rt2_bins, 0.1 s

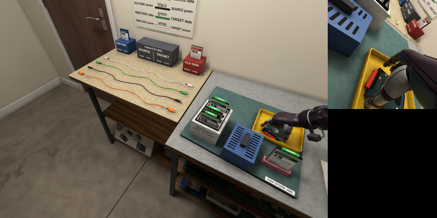R 602 -295 39, 3 -2 -100, 61 79 0, 53, tips 13 -5 105, 12 84 105, 6 37 54, -9 36 47, -18 35 43. Base. Camera 130 18 552, 67 19 -72, 26 -96 0

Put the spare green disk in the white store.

0 125 128 144 128 128 134 61 128 128 128 128 128 128 128 128 128 128 129 130 128 128 128 128 128 128
